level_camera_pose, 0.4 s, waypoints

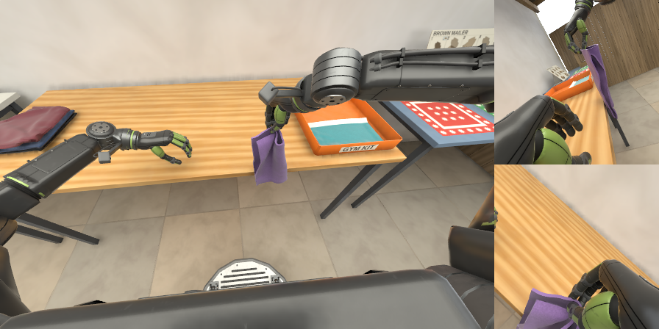R 73 306 367, -9 100 4, -31 -7 95, 0, tips 18 44 122, 21 58 125, 4 55 123, -12 53 122, -27 55 109. L -222 434 370, 54 84 -5, -81 50 -32, 31, tips 15 -24 124, 21 -70 125, 4 -70 125, -13 -70 122, -28 -73 109. Base. Head -5 52. Camera 527, 0 79 62, 100 0 0
R518577342491600504469493595000t500500500i500500500m500500500r500500500l500500500 L445609342554584495419550468031t500500500i500500500m500500500r500500500l500500500 B500500500 E500500

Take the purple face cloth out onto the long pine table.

R517581363492600500468498595000t500511495i500490496m500499499 Li500501500m500499500r500499500l500499500
